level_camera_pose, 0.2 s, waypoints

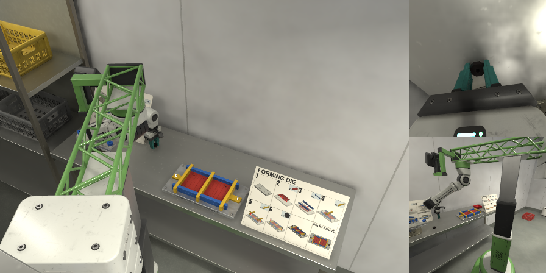R -319 1452 1612, 0 100 1, -64 1 -77, 29. Base. Camera 1475, -1 65 76, 100 1 0
R420863653500600501436501423029 B500500500

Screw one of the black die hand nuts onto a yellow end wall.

R420858653500600501436500423000
